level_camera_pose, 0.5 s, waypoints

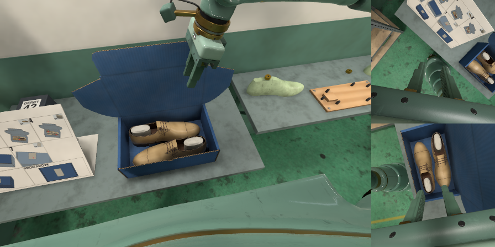R 11 304 338, -28 96 -5, -20 -1 98, 33. L -489 192 45, -4 99 16, 76 -8 65, 30. Base. Head -12 57. Camera 674, 0 84 54, 100 0 0
R503576334472596495480499598033 L378548261496599516576492565030 B500500500 E500500

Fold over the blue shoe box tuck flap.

R497560350460591492480499598030 L378548261496599516576493565030 E499500
